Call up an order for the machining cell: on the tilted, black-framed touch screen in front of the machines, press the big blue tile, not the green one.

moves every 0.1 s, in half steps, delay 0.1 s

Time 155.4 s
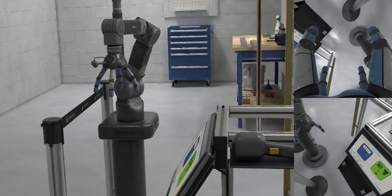C512 R464588746500600500516500599150t500414647i586500647m500586647r414500647e497539831

hold
Rt500508503i496500502m500496502r504500502
Rt500537510i481501507m500481507r519501507
Rt500569507i458503510m500458510r542502510
Rt500591489i447504507m499447507r553503507
Rt500578476i451503502m499451502r549502502
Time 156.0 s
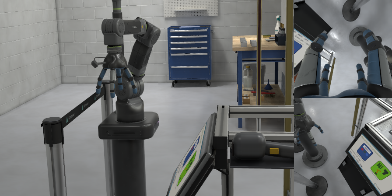C512 R464588746500600500516500599105t500449657i569501653m500569653r431501653e497539831

Rt500546478i469502499m499469499r531501499
Ri494501500m500494500r506500500
Ri497500499m500496499r503500499
Rt500498501i495498492m500490491r505499492
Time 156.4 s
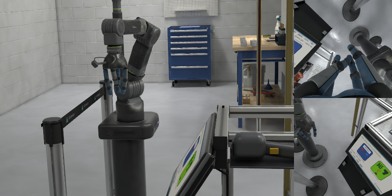C512 R464588746500600500516500599000t500521637i525504656m499529657r475503656e497539831

Rt500489506i492497475m501489473r508498474
Rt500480510i499496458m501492457r501498458
Ri505497464m501498459r494498462
Rt500482509i508499477
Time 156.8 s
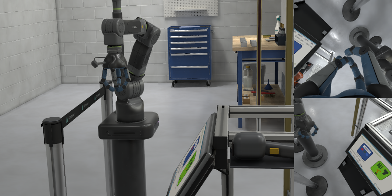C512 R464588746500600500516500599000t500519637i514501632m499528641r486501632e497539831

Rt500493502m500503491
Ri503500497m500503497r497500497
Rt500499501i502500498m500501498
R503502497
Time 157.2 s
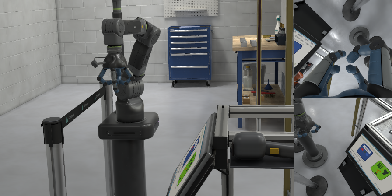C512 R464588746500600500516500599007t500500646i523500609m500523609r477500608e497539831

R505504491499500497500
R513510479497500495500
R521516467496500492500
R533522452496500488500
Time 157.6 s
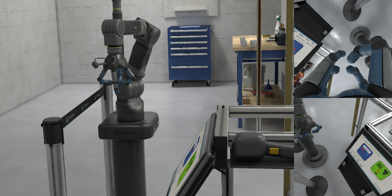C512 R466589744501600499516501599007t500500647i523500608m500523608r477500608e497539830

R539528439494500485500
R547534427493500483500
R554540419490500480500
R561546413489500475500
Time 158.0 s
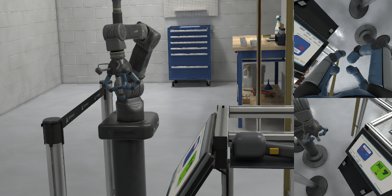C512 R472594734509600496516502599007t500500647i523500608m500523608r477500608e497543823

R564550410488500473500
R567554406489500471500
R569554407487500470500
R573554408485500468500
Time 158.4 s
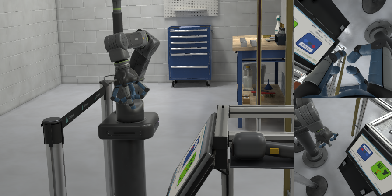C512 R483602719523597491516505598007t500500647i523500608m500523608r477500608e495550814

R574552411485500468500
R573552415486500466500
R571550420486502466500
R569550426484502465500
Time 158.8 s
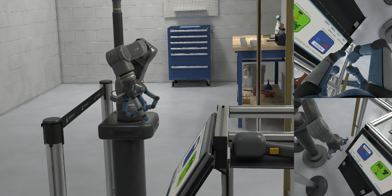C512 R495610705540590484518509598007t500500647i523500608m500523608r477500608e492558805

R567548432484502465500
R563546437484500467500
R559544444485500468500
R556540453485500468500
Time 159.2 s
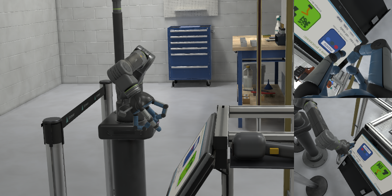C512 R506617694556580477520513597007t500500647i523500608m500523608r477500608e490565799

R551538460487500470500
R547534467487502470500
R544532475488502473500
R538528481489502475500
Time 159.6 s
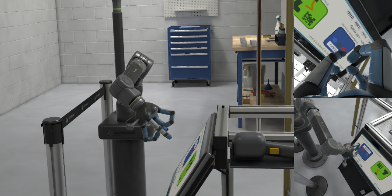C512 R516624687569566471523517596007t500500647i523500608m500523608r477500608e488572795

R532526485491500478500
R527522490491500482500
R522516492492500485500
R518512496496500488500
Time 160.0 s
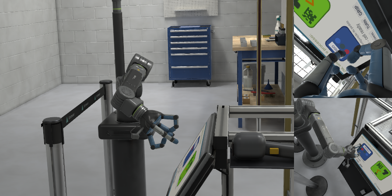C512 R521627685576557468525519595007t500500647i523500608m500523608r477500608e488574794

R511510497497500491500
R507506498
hold
hold
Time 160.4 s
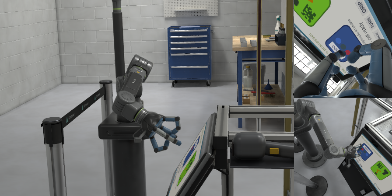C512 R523628685578553468526520595007t500500647i523500608m500523608r477500608e488574793

hold
R503500499
R505504497
R508506496
R510508495
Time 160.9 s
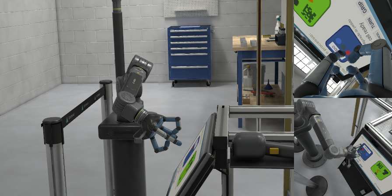C512 R523628684578553468526520595007t500500647i523500608m500523608r477500608e488575793

R512508496
R512508496
R512508496
R512508496
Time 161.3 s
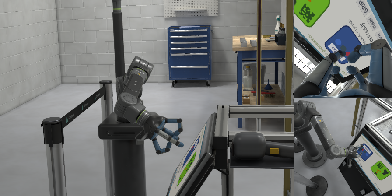C512 R525630683578553468526520595007t500500647i523500608m500523608r477500608e488576792

R512508496
R512508496
R513508494
R513508494
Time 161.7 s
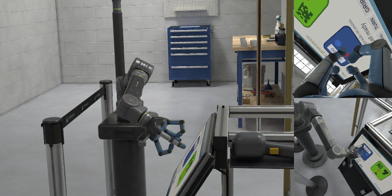C512 R527631683578553468526520595007t500500647i523500608m500523608r477500608e488578792

R513508494
R512508496
R512510496
R512508496
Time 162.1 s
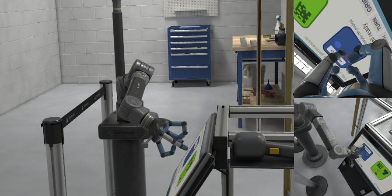C512 R529632682578553468526520595007t500500647i523500608m500523608r477500608e489579791

R512508496
R509506497
R509506499
R509506499
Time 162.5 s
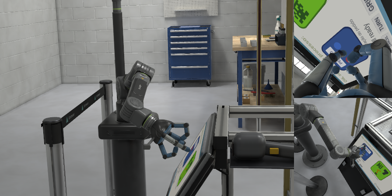C512 R530634681578553468526520595007t500500647i523500608m500523608r477500608e489581791

hold
R507504498
R505504497
R507504498
